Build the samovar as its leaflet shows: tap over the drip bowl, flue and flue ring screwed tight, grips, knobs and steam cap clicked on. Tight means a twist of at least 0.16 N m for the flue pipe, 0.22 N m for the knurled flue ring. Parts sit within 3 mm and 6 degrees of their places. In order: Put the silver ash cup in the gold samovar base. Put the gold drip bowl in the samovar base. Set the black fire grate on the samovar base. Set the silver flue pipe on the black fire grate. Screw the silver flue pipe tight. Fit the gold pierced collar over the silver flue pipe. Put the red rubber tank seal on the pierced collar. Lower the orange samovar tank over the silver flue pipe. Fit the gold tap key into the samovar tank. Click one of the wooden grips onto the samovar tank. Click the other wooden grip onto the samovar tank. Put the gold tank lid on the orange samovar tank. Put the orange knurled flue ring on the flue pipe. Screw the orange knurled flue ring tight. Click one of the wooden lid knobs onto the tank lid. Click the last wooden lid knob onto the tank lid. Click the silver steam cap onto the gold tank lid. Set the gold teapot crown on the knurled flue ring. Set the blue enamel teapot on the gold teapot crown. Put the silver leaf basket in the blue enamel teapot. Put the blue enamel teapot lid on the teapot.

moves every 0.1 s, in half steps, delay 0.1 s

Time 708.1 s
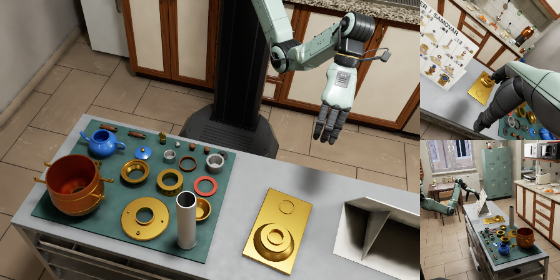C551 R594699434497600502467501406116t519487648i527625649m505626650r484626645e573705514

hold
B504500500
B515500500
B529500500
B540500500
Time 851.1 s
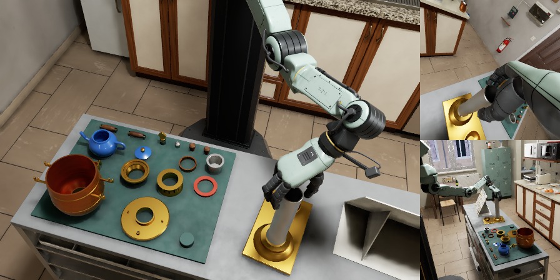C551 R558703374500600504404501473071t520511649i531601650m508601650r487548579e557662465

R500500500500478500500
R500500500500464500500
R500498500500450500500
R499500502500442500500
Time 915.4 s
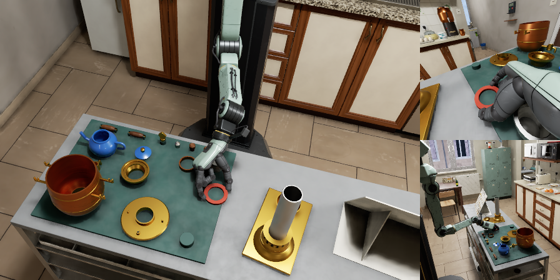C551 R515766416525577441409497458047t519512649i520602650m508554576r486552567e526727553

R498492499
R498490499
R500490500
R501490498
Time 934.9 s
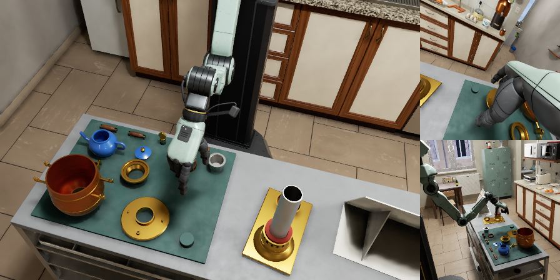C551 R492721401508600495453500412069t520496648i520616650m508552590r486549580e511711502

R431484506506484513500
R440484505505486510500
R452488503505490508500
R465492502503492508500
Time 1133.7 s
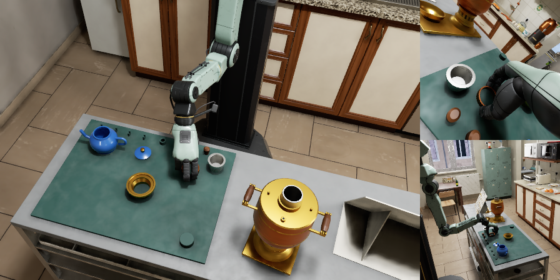C551 R492765439497600499501499400055t519518649i531591650m508591649r487549577e521727545

Rt501514498i500492499m500494499r500500497
Rr500500497
Rr500501497
Rm500494499r500501497
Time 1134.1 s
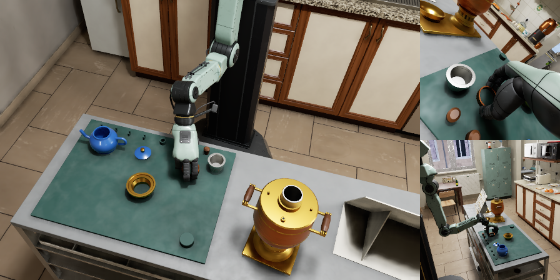C551 R492765439497600499501499400054t520518649i531591650m508591650r487549573e521727545

R500498500
R500494500r500501497
R500492500
R500490500
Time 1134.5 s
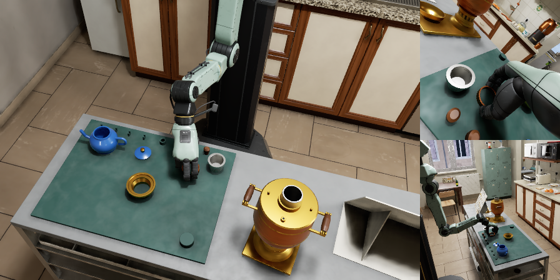C551 R492764439497600499501499400054t520518649i531591650m508591650r487550569e521727545

R500488500r500501498
R499486497
R499486497
R500486500
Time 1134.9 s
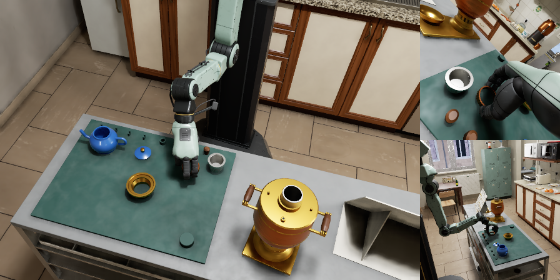C551 R492762438497600499501499400054t520518649i531591650m508591650r486551567e521727544

hold
R500496500
R500498500
hold
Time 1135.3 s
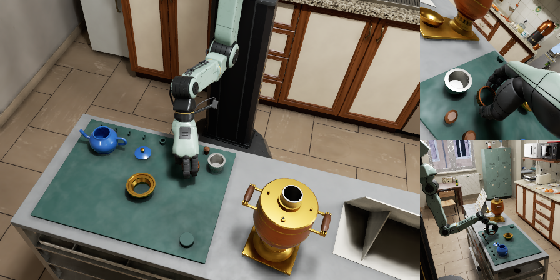C551 R492760438497600499501499400054t520518649i531591650m508591650r486551567e521726544

hold
R500494500
R503488499500498500500
R504480495500494500500
R503472493500492500500
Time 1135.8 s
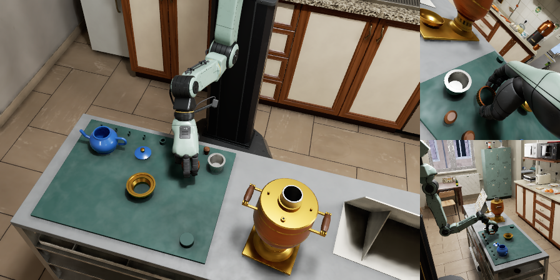C551 R492759438497600499503499400054t520518649i531591650m508591650r486551567e520726542

R504460491500490500500
R507450488500486500500
R511444483500484500500
R517440477500482500500
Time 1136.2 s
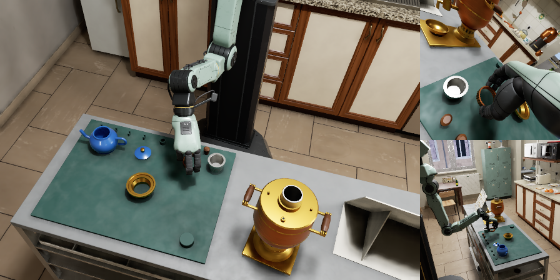C551 R493749436496600498512499401054t520518649i531590650m508591650r486551567e517725536

R522444470500480500500
R526448465501480498500
R531450465501480498500
R532450465501480498500
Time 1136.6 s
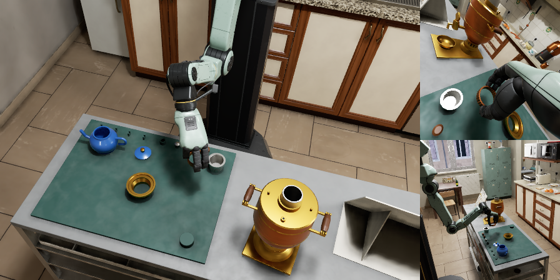C551 R498737429497600498527499404054t520518649i531590650m508591650r486551567e513722524

R532448465500478500500t502513498m500493498
R533450463500478500500
R532452461500480500500
R530452460501480498500
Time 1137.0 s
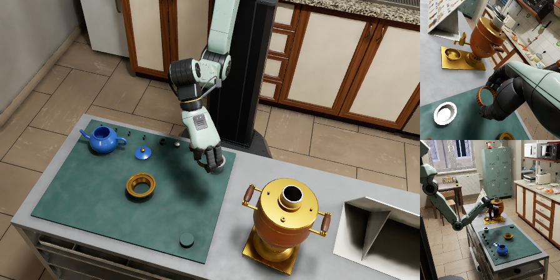C551 R505727422497600497540499408054t520518648i531590650m508591649r486551567e512718514

R529450462501480498500
R531450463500480500500
R531448463498480499500
R533446463498478499500
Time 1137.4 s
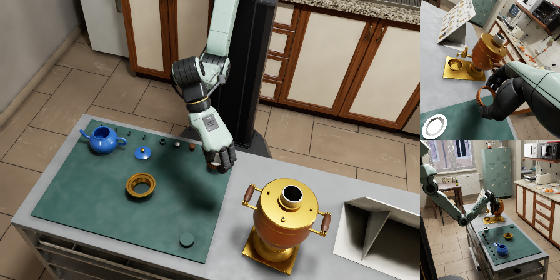C551 R511716413497600498554500416054t520518648i531590650m508591649r486551567e510711501

R533448463500478500500
R531450463500480500500
R533450463501480498500
R534450461499480497500
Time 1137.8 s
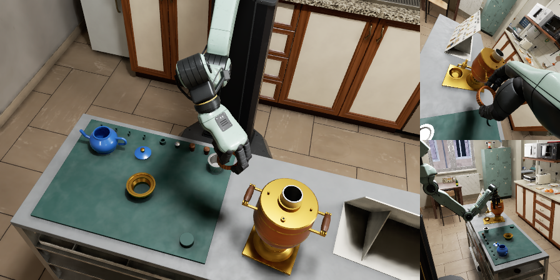C551 R519704403498600497569499427054t520518648i531590650m508591649r486551567e510698485

R533452459498480499500
R535456460498480499500
R539468459500478500500
R545480459500476500500
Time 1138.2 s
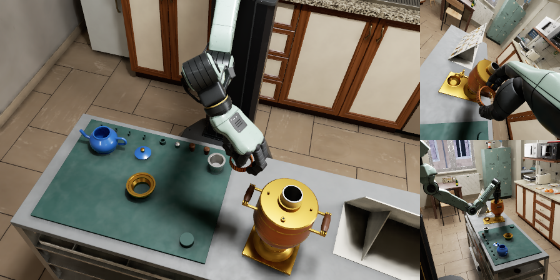C551 R526695395499600497578499438054t520518648i531590650m508590649r486551567e511689477

R549488461498476499500
R551494462498476499500
R551496462498476499500
R553496462498478499500
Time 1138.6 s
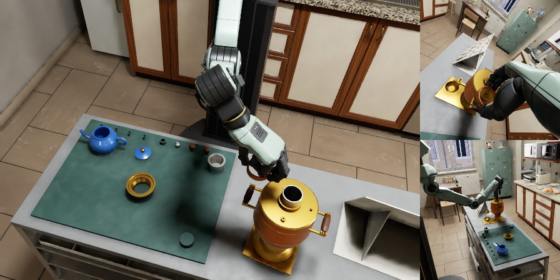C551 R538692384499600497590499456054t520518648i531590650m508590649r486551567e517675466

R549496465498480499500
R548498469498480499500
R542502473498486499500
R534504477498492499500
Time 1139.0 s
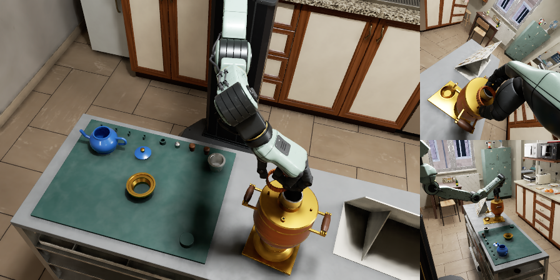C551 R549691377500600497596499471054t520518648i531590650m508590649r486551567e522664460

R526504482497494501500
R523502490497494501500
R514504492
R503508497
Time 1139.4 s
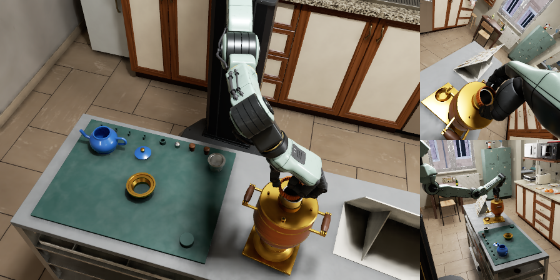C551 R555692373500600496597499475054t520518648i531590650m508590649r486551567e525659458

R501506498
hold
R502500501
Rt500513499
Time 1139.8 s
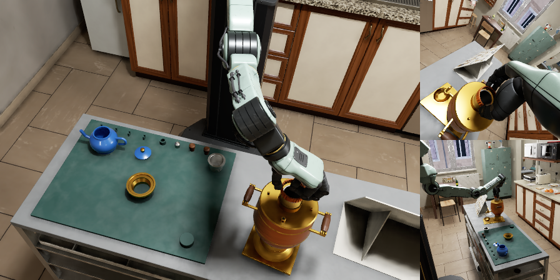C551 R555694373500600496597499475054t520518648i531590650m508590649r486551567e525659458

hold
hold
hold
R500502500
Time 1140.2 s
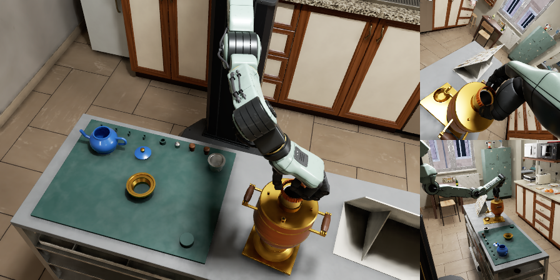C551 R556694373500600496597499475054t520518649i531590650m508590649r486551567e525659458

hold
R500504500
hold
R499502502
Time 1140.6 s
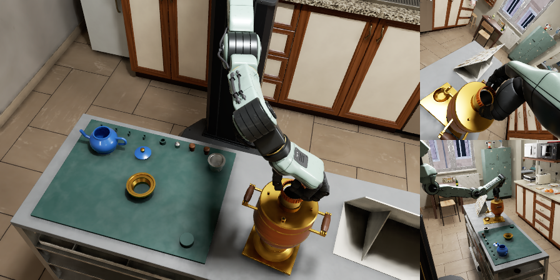C551 R556695373500600496597499475054t520518649i531590650m508590649r487551567e525659458

R499502502
R500504500
R500504500
R500504500
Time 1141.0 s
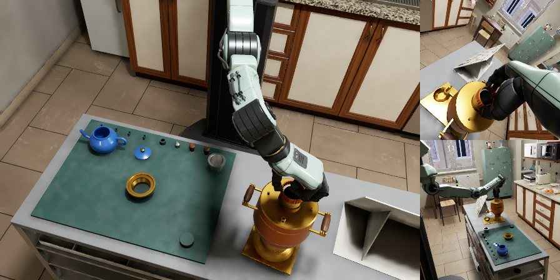C551 R556695373500600496597499475054t520518649i531590650m508590649r487551567e525660459

R500504500
R498504499
R498504499
hold
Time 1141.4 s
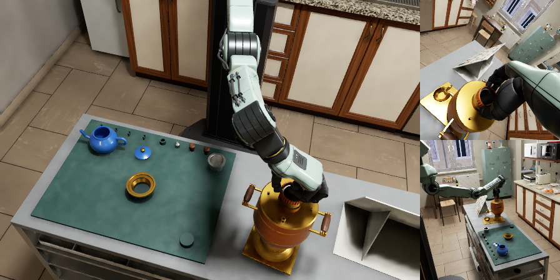C551 R556696372500600496597499475054t520518649i531590650m508590649r486551567e525660459

R500502500
R499502502
hold
hold
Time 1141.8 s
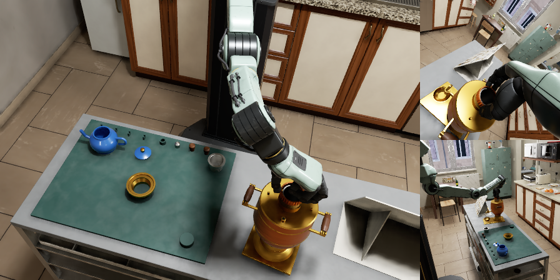C551 R556697373500600496597499475054t520518649i531590650m508590649r486551567e525660459

hold
R499500502
R502504501
R500506500
R500504500
R500504500
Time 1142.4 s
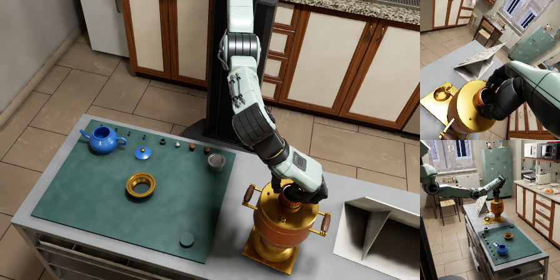C551 R556698373500600496597499475054t520518649i531590650m508590649r486551567e525661459

R502506501
R501506498
R501506498
R500506500
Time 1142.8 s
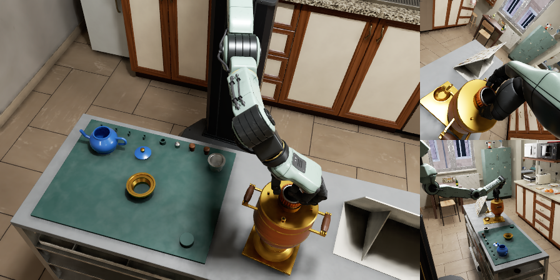C551 R556699372500600496597499475054t520518649i531590650m508590649r486551567e526661459

R499506502
hold
R497504501
hold
Rt502514499
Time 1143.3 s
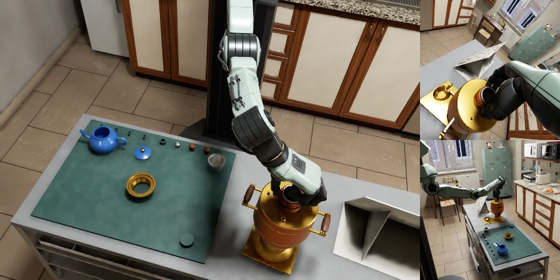C551 R556700372500600496597499475053t520518649i531590650m508590649r486551567e525661459

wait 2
R500506500500508500500
R498506499500516500500
R497504501501526498500
R499504502501534498500
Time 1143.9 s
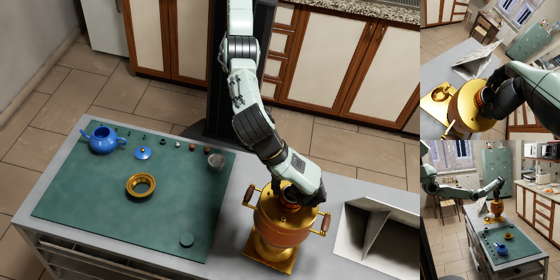C551 R556700373500600496593499464053t520518649i532590650m508591649r486551567e526667461

R500504500500536500500
R500504500500536500500
R500504500500536500500
R500504500500536500500
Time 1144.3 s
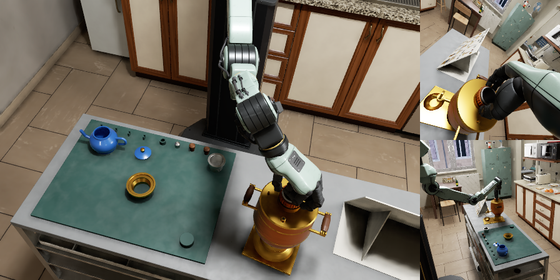C551 R556700373499600496582499443053t520518649i532590650m508591649r486551567e527674465

R498504499500536500500
R498504499500536500500
R498504499500536500500
R498504499500536500500
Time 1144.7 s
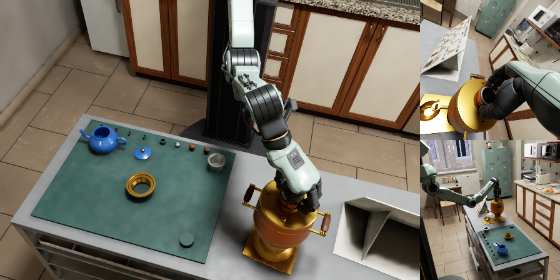C551 R556700373498600497564499423053t520518649i532590650m508591649r486551567e529681469

R500506500500536500500
R500504500500536500500
R500504500500536500500
R498506499500536500500
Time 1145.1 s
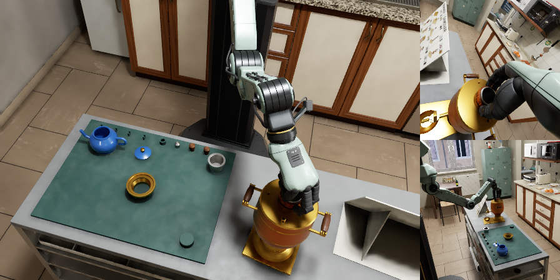C551 R556700373497600498540499408054t520518649i532590650m508590649r486551567e532685472

R499506502500536500500
R499506502499536502500
R498506499499536502500
R498506499500536500500
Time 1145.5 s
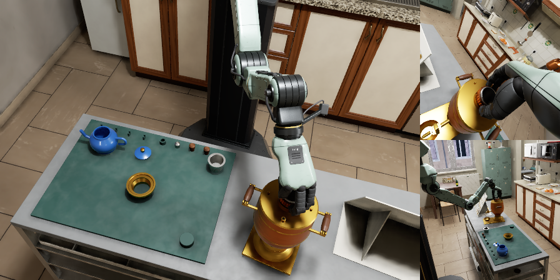C551 R556700374496600498514499401053t520518649i532590650m508590649r486551567e536688475

R498506499500536500500
R498506499499536502500
R498506499499536502500
R498504499500536500500
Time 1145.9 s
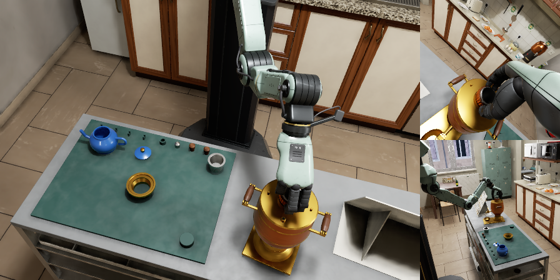C551 R556700374496600499487499401054t521518649i532590650m508590649r486551567e541688476

R498504499500536500500
R498504499501536503500
R498504499501536503500
R498504499500536500500
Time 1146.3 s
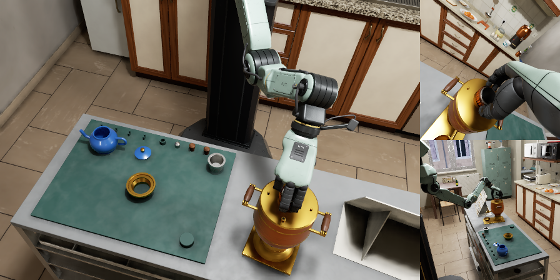C551 R557700374496600501460499408054t521518649i532590650m508590649r486551567e545686475

R498504499500536500500
R498504499499536502500
R498504499499536502500
R498504499499536502500
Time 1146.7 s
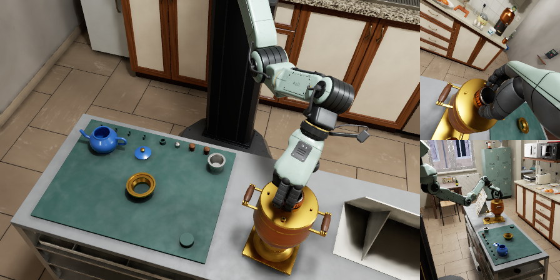C551 R557700374497600501434499425053t521518649i532590650m508590649r486551567e551681473

R497504501502536501500
R497504501502536501500
R497504501499536502500t500514498i498493499m500495499
R499502502499534502500
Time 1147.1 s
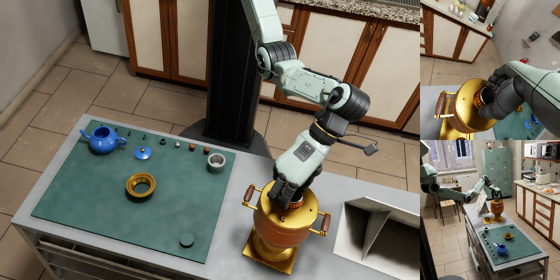C551 R557700374497600502416499446054t521518649i532590650m508590649r486551567e554674470

R497504501502534501500
R497504501502534501500
R497502501500526500500
R497502501500514500500
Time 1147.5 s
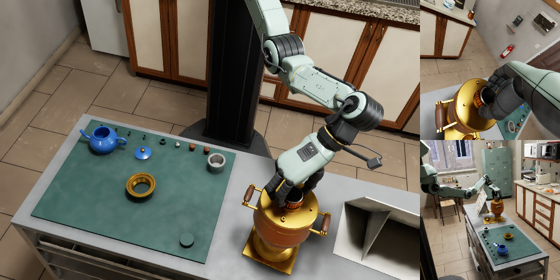C551 R557700374498600503406499465054t521518649i531590650m508590649r486551567e557667467

R497502503500506500500
hold
R497502501
hold
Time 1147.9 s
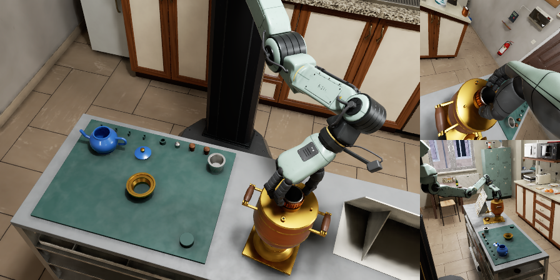C551 R557700374498600503405499470054t521517649i531590650m508590649r486551567e557664466

Rt499511499i499495500m500496500
Rt500504500i500498500m500499500
Rt500499500i500501500m500501500
hold
Ri500501500m500501500
Rt500499500i500501500m500501500
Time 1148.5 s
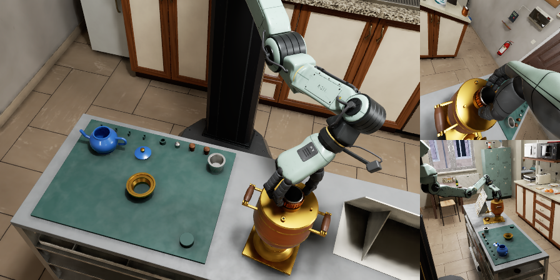C551 R557700374498600503405499470057t521515649i531591650m508591649r486551567e557664466

Rt500498500i500503500m500503500
Rt499494500i500508500m500508500r500499504
Rt499492500i500510500m500510500r500499506
R500500500t499495500m500508500r500499506
Rt499500500r500499507
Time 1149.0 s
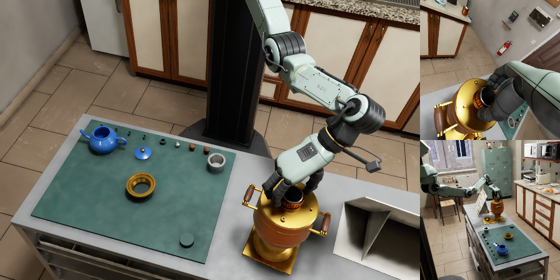C551 R557700374498600503405499469070t520510649i531599650m508598649r487550570e557664466

Rr500499506
Rr500499505
R500500500501494498500
R500500500501488498500
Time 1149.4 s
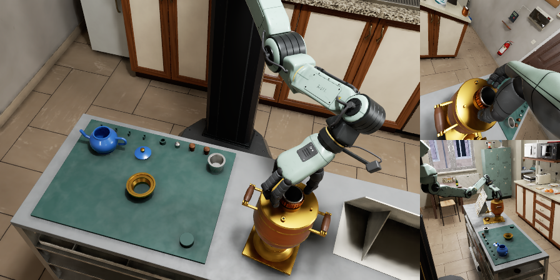C551 R557700374498600503405499469074t520509649i531602650m508602649r487549578e557664466

R500498500501478498500
R502498501501468498500
R502498501500452500500
R500500500500436500500
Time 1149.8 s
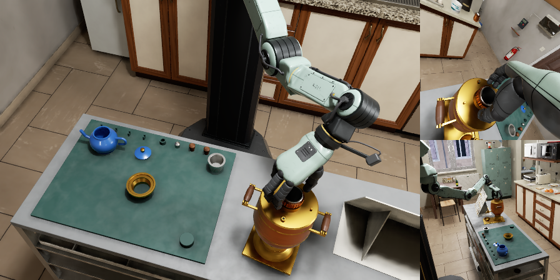C551 R557700374499600504411501454074t520510649i531602650m508602649r487549579e555670468

R500500500500428500500
R500500500500426500500
R498500499499426497500
R498500499499426497500
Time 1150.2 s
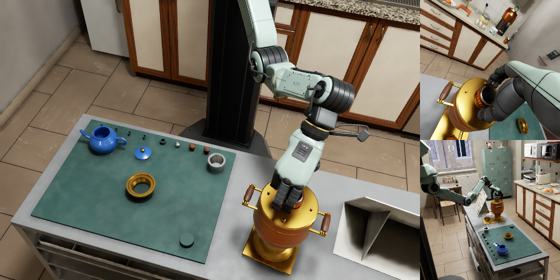C551 R557700375496600503447500415074t520510649i531602650m508602649r487549579e549683474

R498500499501426498500
R500502500501426498500
R499502502501426498500
R498500499501426498500
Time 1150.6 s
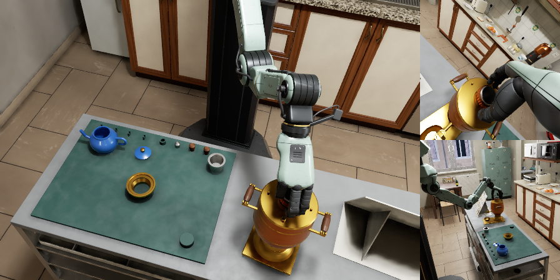C551 R556700374495600501502501400074t520510649i531602650m508602649r487549579e539687475

R498500499501426498500
R498500499501428496500
R500500500501426496500
R501498498501426498500
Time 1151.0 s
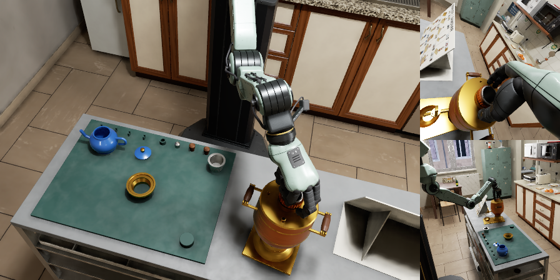C551 R555700374495600498556501417074t520510649i531602650m508602649r487549579e531683471

R500498500501432498500
R500500500501440498500
R499500502503448499500
R499498502503458499500
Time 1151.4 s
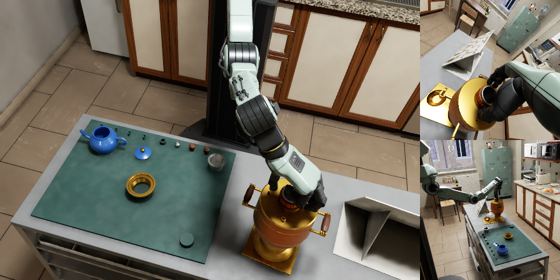C551 R555700373497600496590501456074t520510649i531602650m508602649r487549579e526670463

R499498502501470498500
R500498500500486500500
R500498500500496500500
hold
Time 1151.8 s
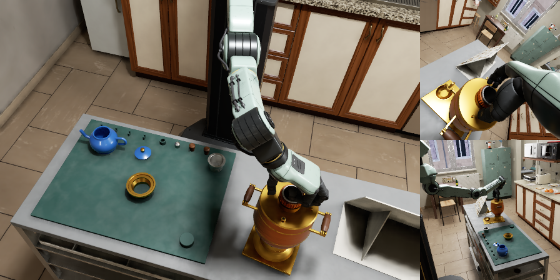C551 R555700373498600497598501479074t520510649i531602650m508602649r487549579e526660459

Rt500502500i499497500m500497500
Rt500504500i499495500m500495500
Ri500495500
Rt500504500i500495500m500495500
